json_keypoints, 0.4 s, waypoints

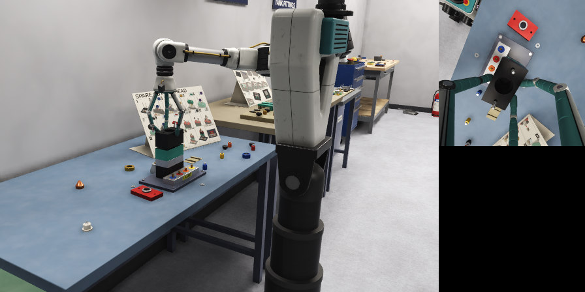R 612 -286 182, 0 0 -100, 100 -2 0, 49, tips 0 -50 199, 21 12 198, -14 13 198. Base. Camera -237 823 548, 47 -84 -29, -87 -49 3
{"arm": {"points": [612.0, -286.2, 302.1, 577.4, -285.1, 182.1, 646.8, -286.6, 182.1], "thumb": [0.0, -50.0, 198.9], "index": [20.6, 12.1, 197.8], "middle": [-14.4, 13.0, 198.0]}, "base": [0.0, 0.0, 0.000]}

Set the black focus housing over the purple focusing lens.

{"arm": {"points": [612.0, -285.4, 295.8, 584.8, -284.4, 175.8, 639.0, -285.6, 175.8], "thumb": [0.0, -20.0, 193.8], "index": [20.0, -4.3, 194.8], "middle": [-11.4, -9.0, 192.9]}, "base": [0.0, -0.1, 0.000]}
